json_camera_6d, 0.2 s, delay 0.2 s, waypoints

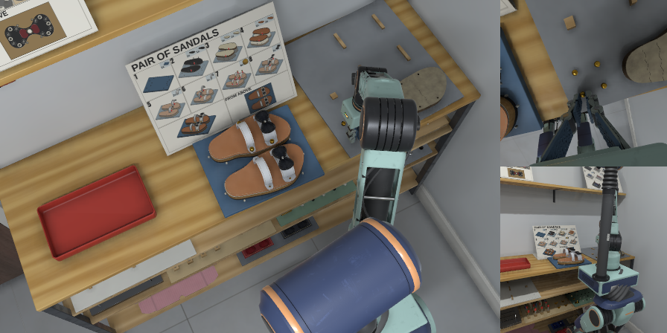R 293 -88 1537, 5 39 92, 91 -40 12, 12. Base. Camera 1428, -5 -39 -92
{"arm": {"position": [0.293, -0.088, 1.537], "rotation": [-0.415, -0.828, 0.376, 0.908, -0.400, 0.122], "gripper": 0.012}, "base": [0.000, 0.000, 0.000]}

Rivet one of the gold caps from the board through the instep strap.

{"arm": {"position": [0.293, -0.090, 1.532], "rotation": [-0.416, -0.828, 0.376, 0.908, -0.401, 0.122], "gripper": 0.007}, "base": [0.000, 0.000, 0.001]}
